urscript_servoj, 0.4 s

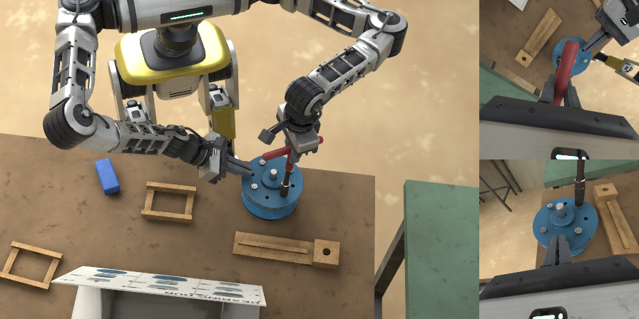R joints 93 17 -135 115 -25 -26 114, 357 83 896, 25 80 -55, 95 -30 0, 3. L joints 97 39 -84 101 97 -99 -22, 439 152 1070, 0 0 -100, -100 -9 0, 17. Torso joints 448. Base. Camera 1249 -288 2466, -50 20 -84, 28 96 6
servoj([1.6183, 0.2998, -2.3476, 2.0069, -0.4289, -0.4497, 1.9929]) # right
rq_move(248) # right
servoj([1.6881, 0.6860, -1.4703, 1.7609, 1.6970, -1.7256, -0.3911]) # left
rq_move(215) # left
set_torso([0.448])
set_base([0.000, 0.000, 0.0000])

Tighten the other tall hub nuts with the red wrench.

servoj([1.6169, 0.2903, -2.3557, 1.9965, -0.4192, -0.4433, 1.9935]) # right
rq_move(240) # right
servoj([1.6861, 0.6834, -1.4727, 1.7614, 1.6924, -1.7209, -0.3206]) # left
rq_move(254) # left
set_base([0.000, 0.000, -0.0002])
